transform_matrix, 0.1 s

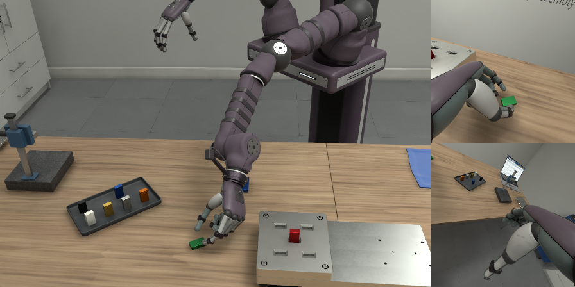R 520 -195 286, 0 0 -100, 100 0 0, 114, tips 15 -24 137, 21 109 141, 4 109 141, -13 110 136, -28 111 118. L 888 405 36, 68 -19 -71, -27 -96 1, 22, tips 15 -15 139, 15 -68 140, 7 -35 80, -9 -32 70, -22 -32 62. Camera 1356 1116 849, -50 -68 -54, -78 62 -5
right matrix: 0.000 1.000 -0.002 0.520 1.000 0.000 -0.001 -0.195 -0.001 -0.002 -1.000 0.286; gripper: 0.114; thumb: 0.015 -0.024 0.137; index: 0.021 0.109 0.141; middle: 0.004 0.109 0.141; ring: -0.013 0.110 0.136; little: -0.028 0.111 0.118
left matrix: 0.682 -0.270 0.679 0.888 -0.187 -0.963 -0.195 0.405 0.707 0.006 -0.707 0.036; gripper: 0.022; thumb: 0.015 -0.015 0.139; index: 0.015 -0.068 0.140; middle: 0.007 -0.035 0.080; ring: -0.009 -0.032 0.070; little: -0.022 -0.032 0.062

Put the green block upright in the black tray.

right matrix: 0.001 1.000 -0.001 0.520 1.000 -0.001 -0.001 -0.194 -0.001 -0.001 -1.000 0.286
left matrix: 0.682 -0.270 0.679 0.887 -0.187 -0.963 -0.195 0.406 0.707 0.006 -0.707 0.030; middle: 0.006 -0.035 0.080
